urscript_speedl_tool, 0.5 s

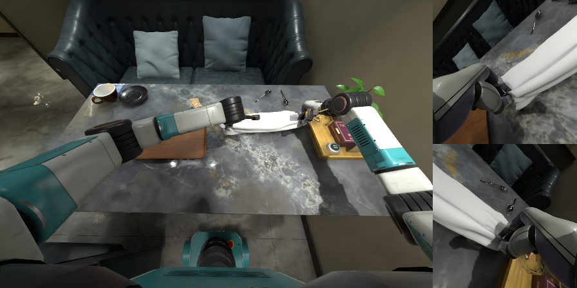R 395 509 447, 0 100 -1, -6 1 100, 0, tips 16 40 121, 23 56 121, 6 55 123, -8 29 64, -17 31 57. L 54 508 419, 0 100 0, 7 0 -100, 0, tips 18 -43 120, 24 -56 122, 6 -53 122, -8 -29 64, -17 -31 57. Camera 562, 0 85 53, 100 0 0

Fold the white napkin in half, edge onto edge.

speedl(in_tool([-0.001, -0.012, 0.008, 0.02, 0.00, 0.00]), a=5) # right
rq_move(255) # right
set_thumb([0.000, 0.000, 0.000]) # right
set_index([0.000, 0.000, 0.000]) # right
set_middle([0.000, 0.000, 0.000]) # right
set_ring([0.000, 0.000, 0.000]) # right
set_little([0.000, 0.000, 0.000]) # right
speedl(in_tool([0.001, 0.012, 0.008, -0.02, 0.00, 0.00]), a=5) # left
rq_move(255) # left
set_thumb([0.000, 0.000, 0.000]) # left
set_index([0.000, 0.000, 0.000]) # left
set_middle([0.000, 0.000, 0.000]) # left
set_ring([0.000, 0.000, 0.000]) # left
set_little([0.000, 0.000, 0.000]) # left
